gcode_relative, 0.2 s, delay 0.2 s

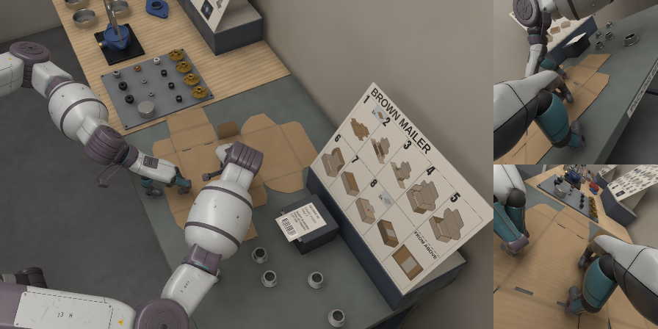R 797 -23 3, 0 -2 -100, 21 98 -2, 30, tips 24 23 135, 24 93 134, 9 55 93. L 621 1 3, 15 -8 -98, -87 47 -17, 27, tips 23 -26 132, 24 -93 135, 8 -54 93. Base. Camera 488 -785 1201, 26 53 -81, 90 -44 0

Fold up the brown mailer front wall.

T1 G91 G1 X0.0 Y0.0 Z0.0 A0.0 B0.0 C0.0 S32.0
T2 G91 G1 X7.6 Y-0.4 Z1.7 A0.0 B0.0 C0.0 S32.4
T2 M100 (thumb) 1.0 1.3 -0.1
